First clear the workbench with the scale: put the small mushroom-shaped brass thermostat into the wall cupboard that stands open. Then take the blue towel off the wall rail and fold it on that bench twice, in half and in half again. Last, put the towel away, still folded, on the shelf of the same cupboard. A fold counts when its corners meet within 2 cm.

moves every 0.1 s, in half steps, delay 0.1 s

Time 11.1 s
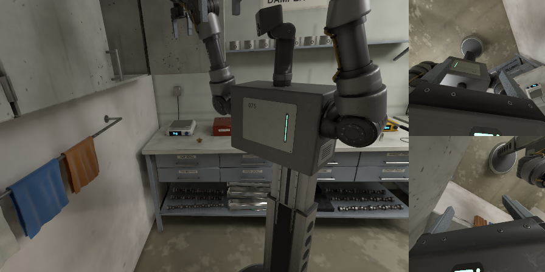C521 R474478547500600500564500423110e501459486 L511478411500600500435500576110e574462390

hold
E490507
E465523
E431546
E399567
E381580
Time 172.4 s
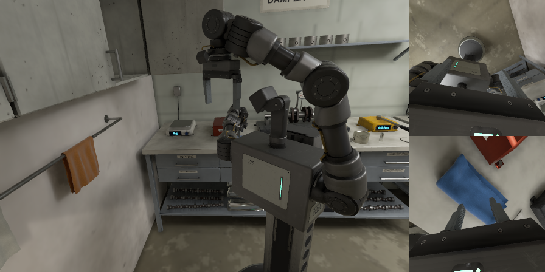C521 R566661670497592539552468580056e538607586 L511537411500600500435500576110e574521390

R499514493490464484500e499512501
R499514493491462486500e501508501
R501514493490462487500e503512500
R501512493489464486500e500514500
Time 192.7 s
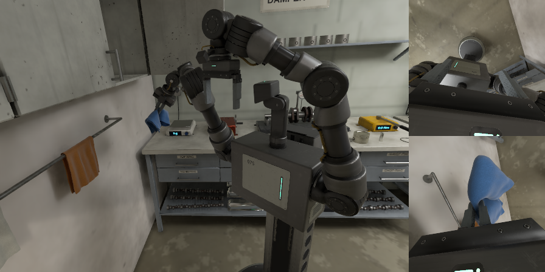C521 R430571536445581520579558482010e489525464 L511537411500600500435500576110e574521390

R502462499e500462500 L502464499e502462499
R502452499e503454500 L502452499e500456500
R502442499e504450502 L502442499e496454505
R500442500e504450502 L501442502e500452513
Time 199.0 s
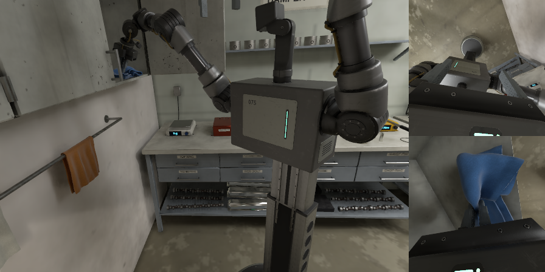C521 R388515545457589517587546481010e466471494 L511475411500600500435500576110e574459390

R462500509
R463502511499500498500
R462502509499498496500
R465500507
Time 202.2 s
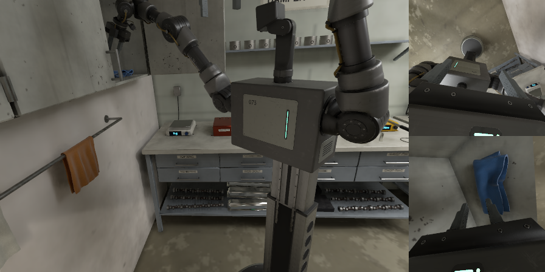C521 R382492547450585519583553482040e470472515 L511475410500600500435500576110e574459390

hold
R502498499
hold
R498502501
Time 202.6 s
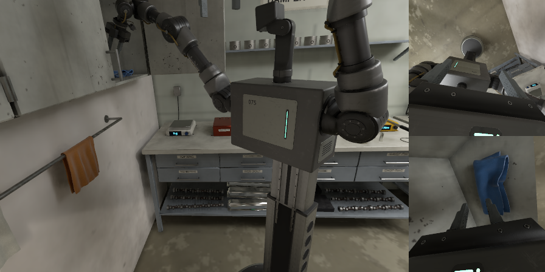C521 R382492547450585519583553482040e470472516 L511475411500600500435500576110e574459390

hold
hold
R502502493508488501500
R504502485518476501500
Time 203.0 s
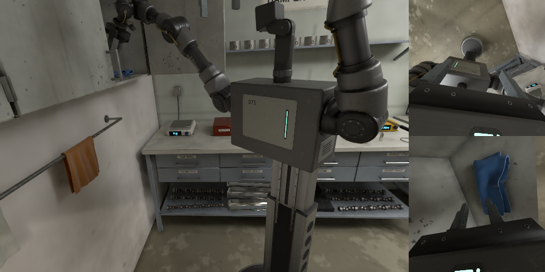C521 R382492547450585518583552482040e470472516 L511475411500600500435500576110e574459390

R504504479526468501500e499484436
R503504478526466501500e503484428
R503506480526466501500
R502506483526466501500
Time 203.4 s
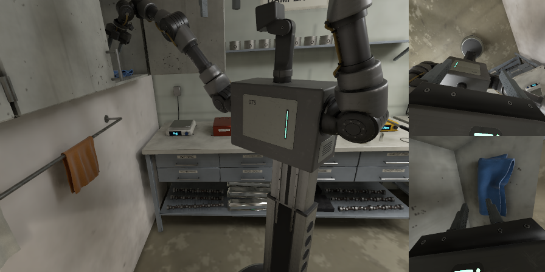C521 R382493544446582521584554504040e470470505 L511475411500600500435500576110e574459390

R502506483526466501500
R502506483526466501500
R502506483526466501500e503498445
R503506480526466501503
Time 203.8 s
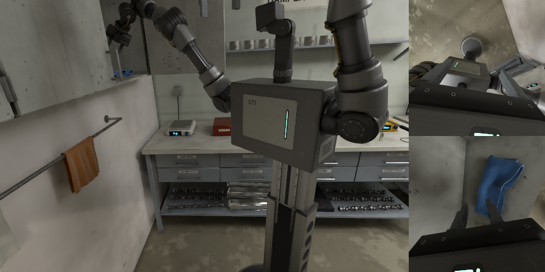C521 R382494541441578521579552532040e469470493 L511475411500600500435500576110e574459390

R504506479526466501500
R503506480526466501500
R501506482526466501500e505500464
R501508482526466501500e509498468
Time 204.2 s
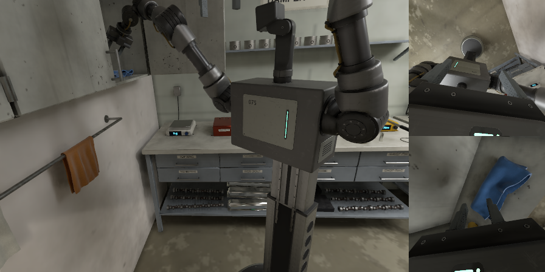C521 R383496537435574520569545557043e469470484 L511475411500600500435500576110e574459390

R501506482526466501500
R503506480526466501500
R503506480526466501500
R504508479526466501500e511496482
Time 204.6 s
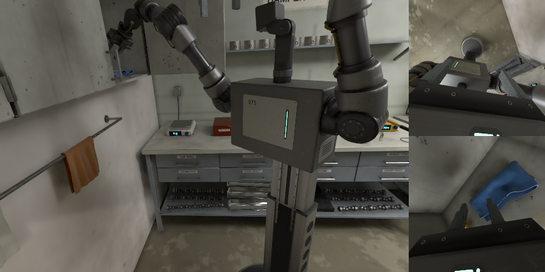C521 R383497534431570517553534578043e470470479 L511475411500600500435500576110e574459390

R503508480526466501500e514494485
R504506479526466501500
R504506482526466501500
R503506480526466501503e512494493
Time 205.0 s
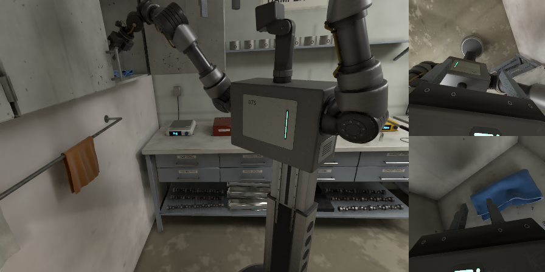C521 R383498530427567513534519592043e471470475 L511475411500600500435500576110e574459390

R502508479526466501500e514492495
R503506480524468502500
R503504488516478501500
hold
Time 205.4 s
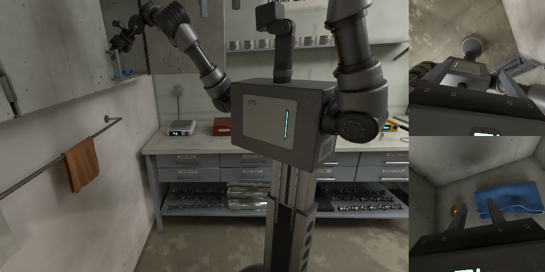C521 R384500526424564507512503599046e473469474 L511475411500600500435500576110e574459390

hold
hold
hold
R502500499
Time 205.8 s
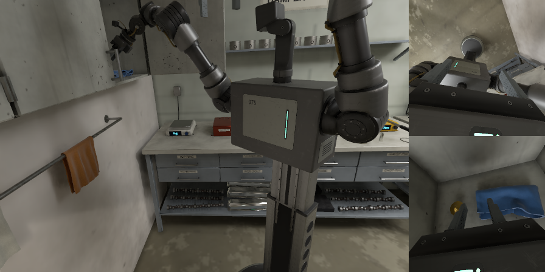C521 R384500526424564506508500600046e473469474 L511475411500600500435500576110e574459390

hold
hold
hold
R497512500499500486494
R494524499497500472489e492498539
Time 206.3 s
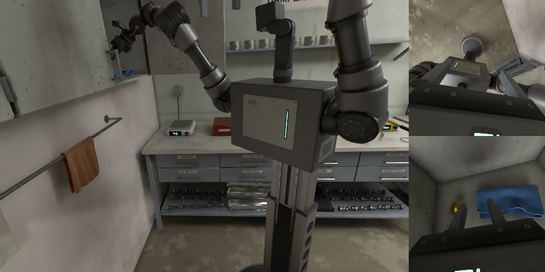C521 R384500525424564506508500600046e473469474 L511475411500600500435500576110e574459390

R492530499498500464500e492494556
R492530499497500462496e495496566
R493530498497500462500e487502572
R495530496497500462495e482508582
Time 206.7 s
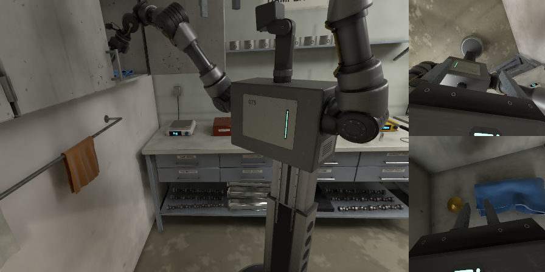C521 R383505525438578505508500600031e471468483 L511475411500600500435500576110e574458390

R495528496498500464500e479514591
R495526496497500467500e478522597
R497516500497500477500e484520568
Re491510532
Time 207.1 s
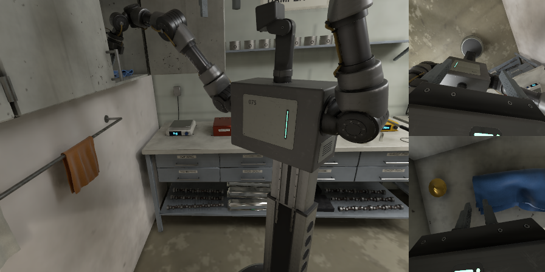C521 R382510524459591504508500600026e467471499 L511475411500600500435500576110e574459390

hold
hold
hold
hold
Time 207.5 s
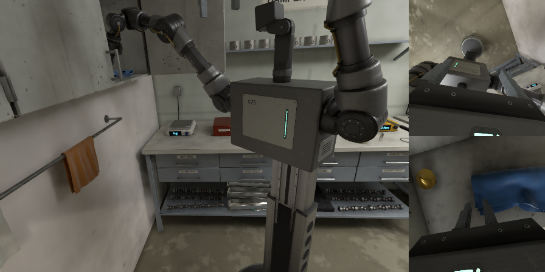C521 R381511525463593503508500600026e466472504 L511475411500600500435500576110e575458390

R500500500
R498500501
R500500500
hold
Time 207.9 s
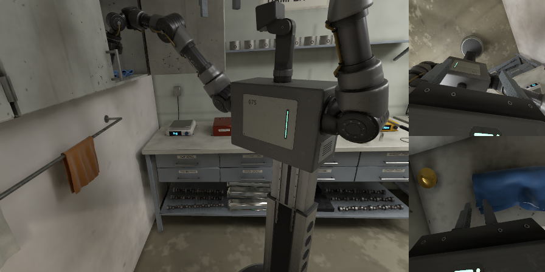C521 R382511524463593503508500600026e466472504 L511475411500600500435500576110e575458390

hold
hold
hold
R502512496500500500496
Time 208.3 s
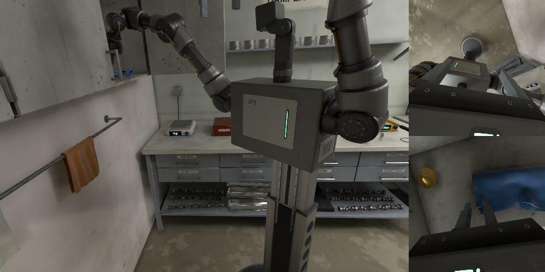C521 R382511524463593503508500600026e466472503 L511475411500600500435500576110e574458390

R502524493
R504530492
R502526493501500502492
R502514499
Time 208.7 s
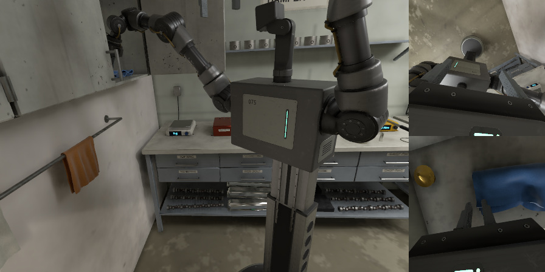C521 R382515523463593503508500600022e466472499 L511475411500600500435500576110e574458390

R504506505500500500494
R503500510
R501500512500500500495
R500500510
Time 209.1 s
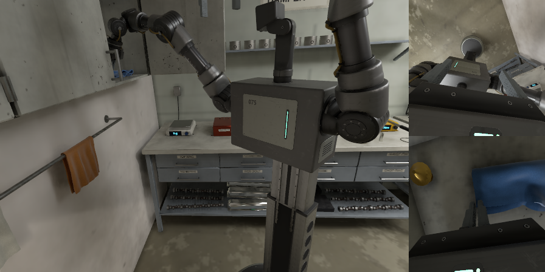C521 R382517524462593503508500600006e465472497 L511475410500600500435500576110e575458390

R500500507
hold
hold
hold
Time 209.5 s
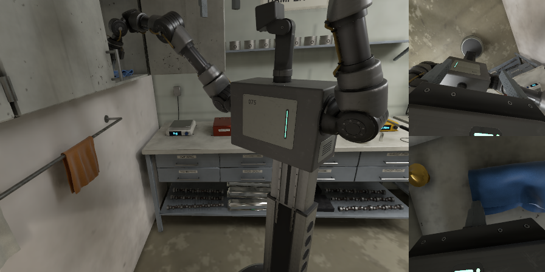C521 R382517525462593503508500600000e465472497 L511475411500600500435500576110e575458390

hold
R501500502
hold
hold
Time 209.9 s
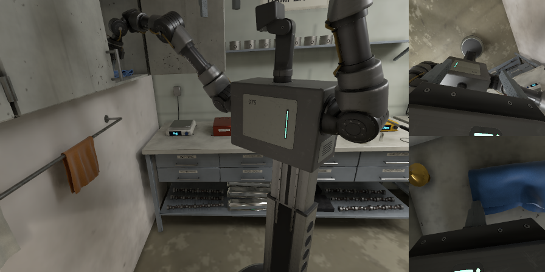C521 R382517525462593503508500600000e465472497 L511475411500600500435500576110e575458390

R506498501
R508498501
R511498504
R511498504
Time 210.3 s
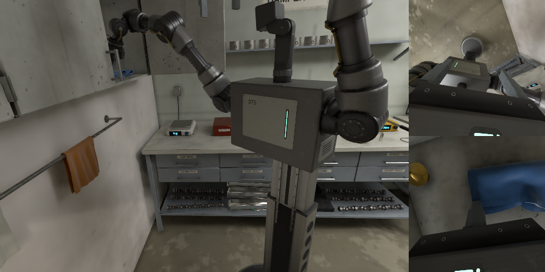C521 R383517526462593503508500600000e466472497 L511475411500600500435500576110e575458390

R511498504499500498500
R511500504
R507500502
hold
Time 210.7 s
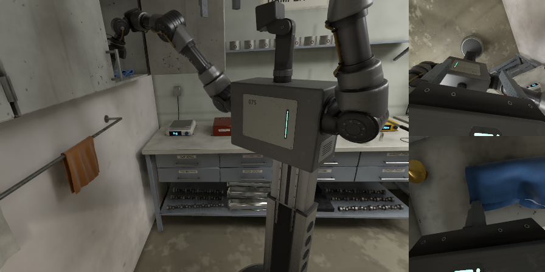C521 R385516526463593503508500600000e467471497 L511475411500600500435500576110e574458390

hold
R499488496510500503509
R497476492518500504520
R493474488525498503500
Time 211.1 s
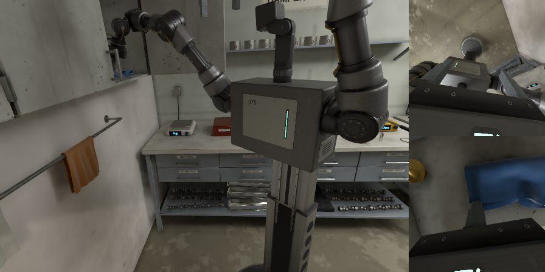C521 R385516527463593504508499600000e467471496 L511475411500600500435500576110e575458390

R489480486525498503522
R486494485521500502500
R486506491517500500500
R490516497
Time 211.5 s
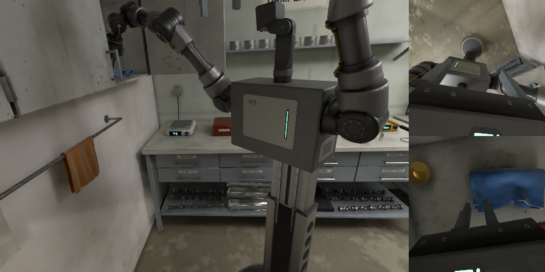C521 R383512524460590518507484598028e466472485 L511475410500600500435500576110e575458390

R496520501504500499500
R501522502
R503520500
R502512499
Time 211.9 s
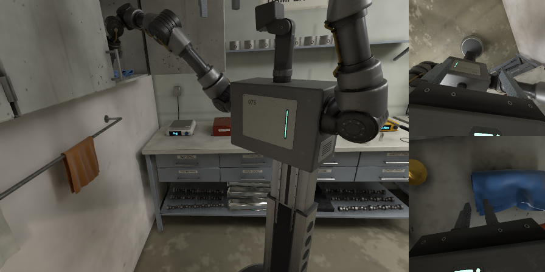C521 R382516524461589522507479598028e464474480 L511475411500600500435500576110e575458390

R500504497
hold
hold
hold
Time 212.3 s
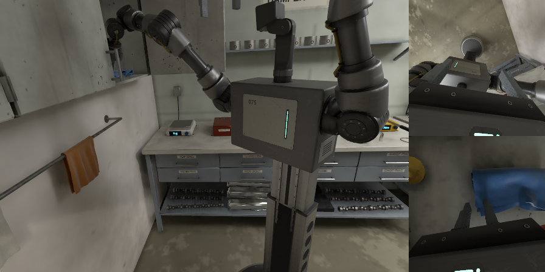C521 R382518523461589522507479598028e463475479 L511475410500600500435500576110e575458390

hold
R502498503501500502494
R502498506501500502488
R502498506
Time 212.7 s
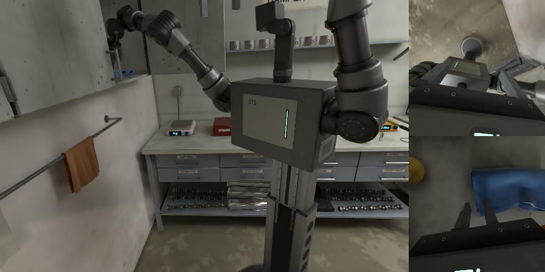C521 R382518524461589522507479598028e463475479 L511475411500600500435500576110e575458390

R500498507500500500493
R502498509
R502498509500500500495
R502498509
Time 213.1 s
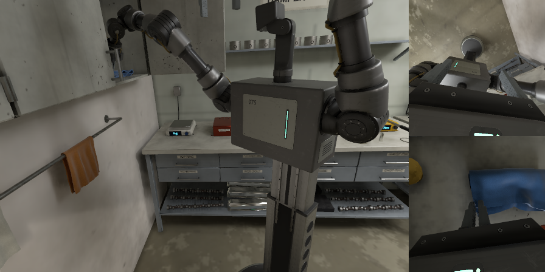C521 R382517525460589522508479597008e463474479 L511475411500600500435500576110e575458390

R500496507
hold
R501498502
R504498502500500500490
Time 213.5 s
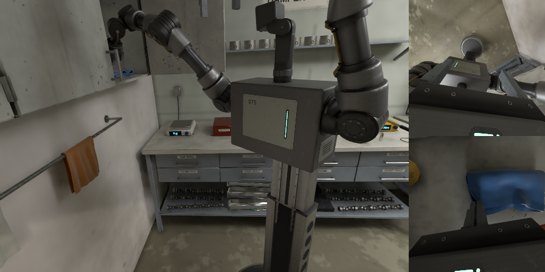C521 R382517527460589522508479597002e463474480 L511475411500600500435500576110e575458390

R507496502
R507492502
R507492502
R506494501
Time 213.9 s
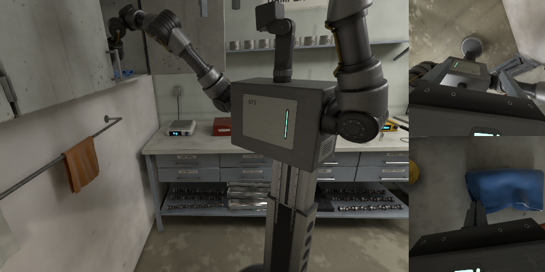C521 R383516527460589522508479597002e464474480 L511475411500600500435500576110e575458390

hold
hold
hold
hold
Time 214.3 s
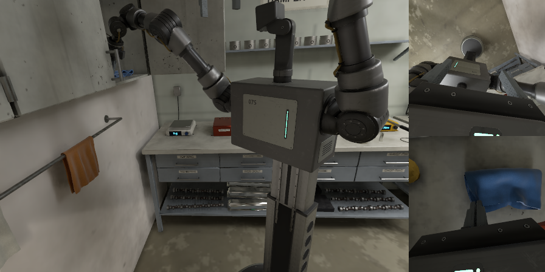C521 R384515527460589522508479597002e464473481 L511475411500600500435500576110e574458390

hold
hold
hold
hold
hold
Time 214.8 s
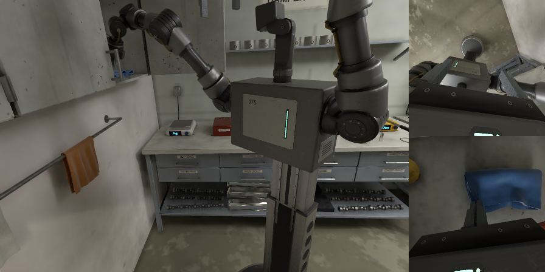C521 R384515527460589522508479597002e464473481 L511475411500600500435500576110e574458390

hold
hold
hold
hold
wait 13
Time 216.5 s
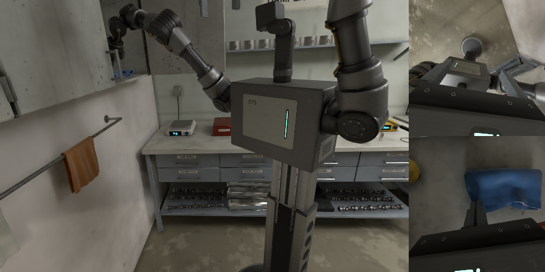C521 R384515527460589522508479597002e464473481 L511475411500600500435500576110e575458390

hold
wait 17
R507500500
R513498498
R519498496
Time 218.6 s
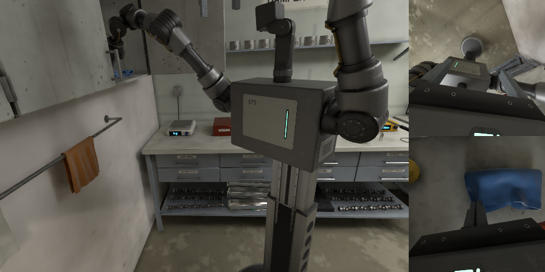C521 R384515527460589522508479597002e464473480 L511475411500600500435500576110e575458390

R521498494499502498500
R521498494
R519498496
hold
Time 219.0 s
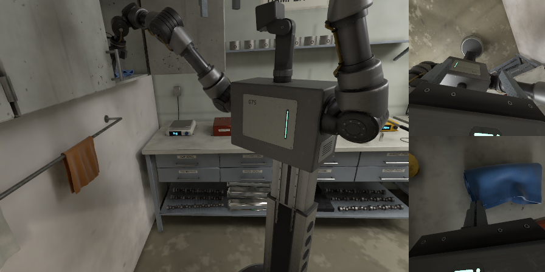C521 R387515526461589522508479597002e466473478 L511475411500600500435500576110e574458390

hold
hold
hold
hold
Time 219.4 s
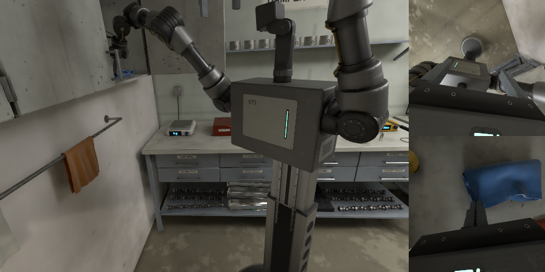C521 R389515526461589522508479598002e467472477 L511475411500600500435500576110e574458390

hold
hold
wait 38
R502500496500498500510
R502500493500498500517
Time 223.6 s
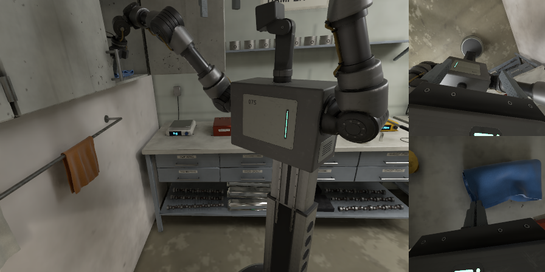C521 R389515526461589522508479598002e467472477 L511475411500600500435500576110e575458390

R503500490
R500500490500500500510
R499498488
R499492488500500500506
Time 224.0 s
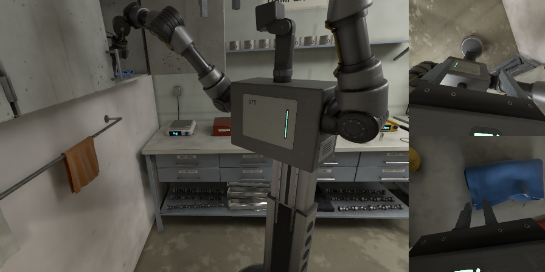C521 R389515525461589522507479598027e467472476 L511475411500600500435500576110e575458390

R498484491
R498476494497500500508
R491468502489500498500
R483464510479500498509
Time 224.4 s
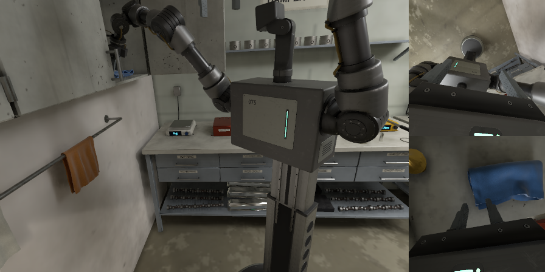C521 R388513523461590522507480598041e468471477 L511475410500600500435500576110e575458390

R476464521470500497500
R474466525469500499500
R480474520477500500500
hold
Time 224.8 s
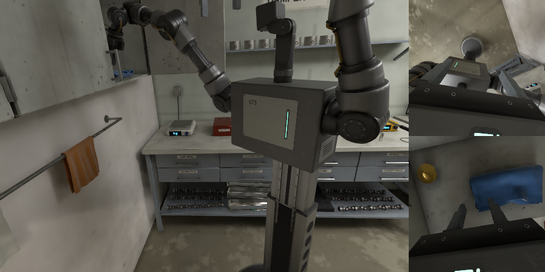C521 R385506525463593507507495600050e468470503 L511475410500600500435500576110e575458390

hold
hold
hold
R503498498
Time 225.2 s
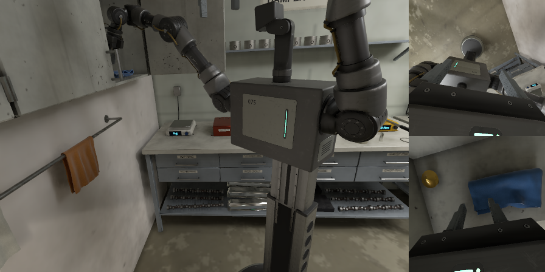C521 R383504527463593503507500600050e468472510 L511475411500600500435500576110e575458390

R500502507
R500504513
hold
hold
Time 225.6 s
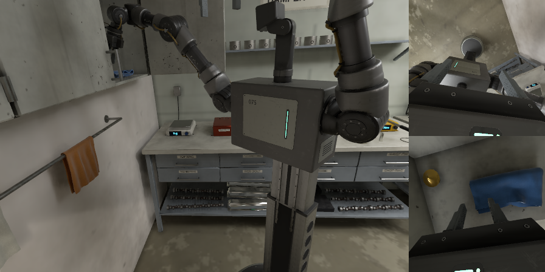C521 R384504527463593503507500600050e468472510 L511475411500600500435500576110e575458390

hold
R504496495
hold
R509498506501504504504
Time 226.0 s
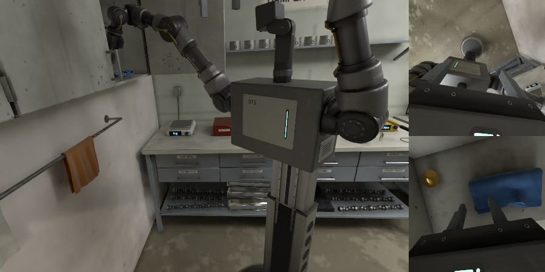C521 R384504527463593503507500600050e468472511 L511475410500600500435500576110e574458390

R528492517502508513500e533466427
R548482524504514525509e552454383
R567472525505516534500
R575472526508518537504
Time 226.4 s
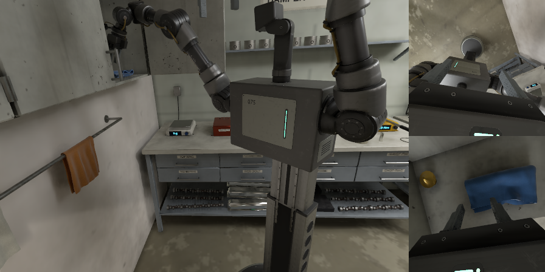C521 R387504530456590505512500599059e473467499 L510475412500600500435500576110e574458390

R578480534509518538500
R575496543509520538503
R574510552511518537500
R574518554511518534504
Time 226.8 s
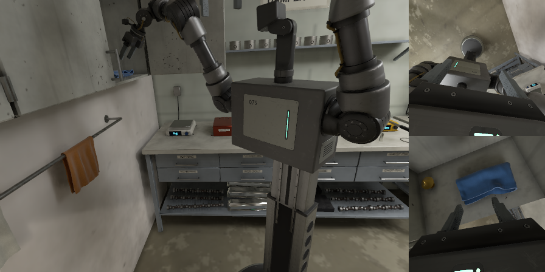C521 R402500535436575516523499597066e482463477 L512475410500600500435500576110e574459390

R575520553511518534500
R576520548510518533500
R555514529507512522500
R527506512
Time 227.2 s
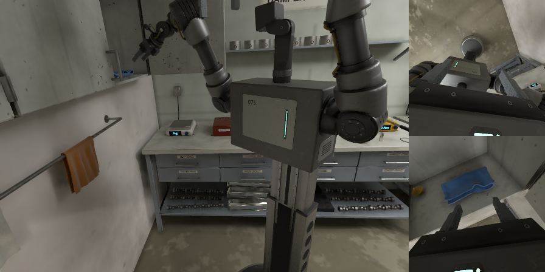C521 R416503546423557529535500594070e487463467 L511475411500600500435500576110e574459390

L500500500
hold
hold
hold
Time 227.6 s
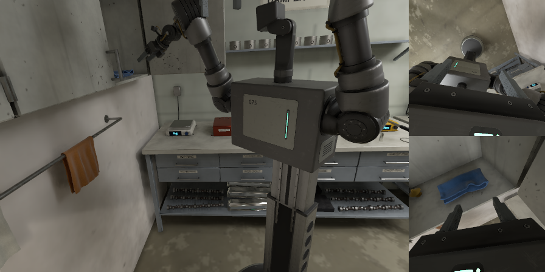C521 R419504547421553531537500593070e488463466 L511475411500600500435500576110e574459390

R502498499
R502496496
hold
hold
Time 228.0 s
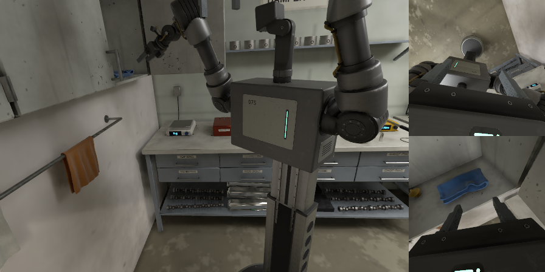C521 R419504547421553531537500593070e488463466 L511475411500600500435500576110e574459390

hold
hold
hold
R478502517505498486487
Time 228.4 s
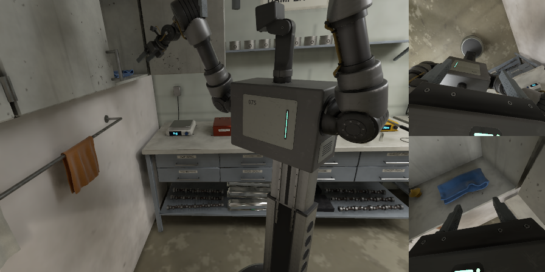C521 R419504547421553531537500593070e488463466 L511475411500600500435500576110e574459390

R454502532510494470474
R434506545511492459500
R429508549511494459485
R433512548509496463500
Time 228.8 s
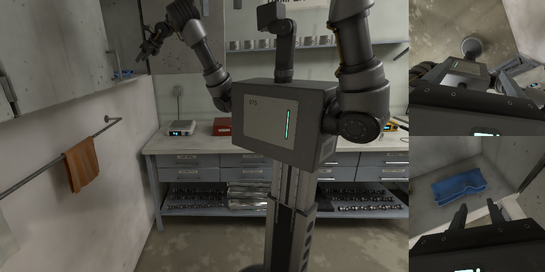C521 R412504552429563532533490594044e481465472 L512475410500600500435500576110e574459390

R443514543509498466496
R453514538505502471500
R461516532506504475497
R469520526506504481500
